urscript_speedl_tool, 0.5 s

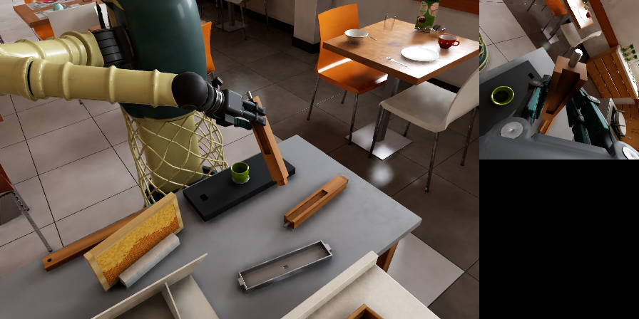R 11 526 817, 64 63 44, 77 -49 -41, 40. Base. Camera 810, -3 64 77, 100 5 0

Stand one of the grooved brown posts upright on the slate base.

speedl(in_tool([0.091, 0.007, 0.071, -0.05, 0.11, 1.04]), a=5)
rq_move(208)
set_base([0.000, 0.000, 0.000])
